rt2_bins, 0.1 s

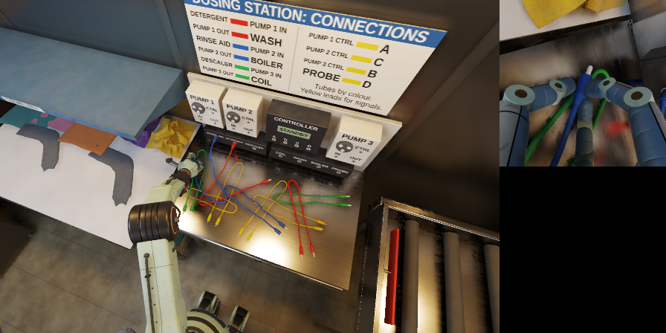R 628 353 919, 76 26 -59, 56 -73 40, 15, tips 0 -17 146, 10 6 144, -14 11 147. Base. Camera 199 -141 1909, 44 20 -88, 38 -93 -2

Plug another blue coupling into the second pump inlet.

0 128 128 128 128 128 132 222 128 128 128 128 129 128 128 128 128 128 128 128
